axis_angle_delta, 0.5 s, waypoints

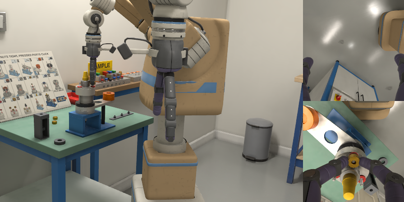R 295 -132 210, 0 0 -100, 4 100 0, 14, tips 0 -15 146, 0 15 146. L 146 616 285, 0 0 -100, 0 -100 0, 126, tips 0 75 146, 0 -74 147. Base. Camera 257 1225 473, -14 -96 -24, -99 13 5

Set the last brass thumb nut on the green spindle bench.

right position: 0.3 -0.4 5.6; rotation: -0.01 0.02 1.00 4.7; gripper: 0.0; thumb: 0.0 1.0 -0.4; index: 0.0 -1.5 -0.6
left position: 0.0 0.0 0.0
base: 0.0 0.0 0.0
